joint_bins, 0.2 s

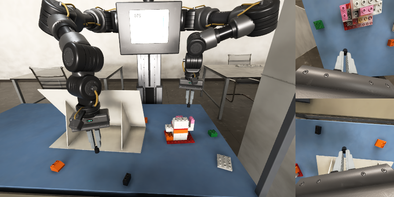R joints 88 14 -124 66 -57 11 -47, 611 -206 111, 0 0 -100, 21 -98 0, 8. L joints 86 26 -117 133 -70 -23 -9, 338 197 141, 0 0 -100, -39 -92 0, 8. Torso joints 860. Base. Camera 996 -26 436, -92 1 -38, 2 100 -2

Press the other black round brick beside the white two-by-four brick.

130 111 129 114 123 136 125 14 134 123 136 107 129 148 88 13 128 128 128 128
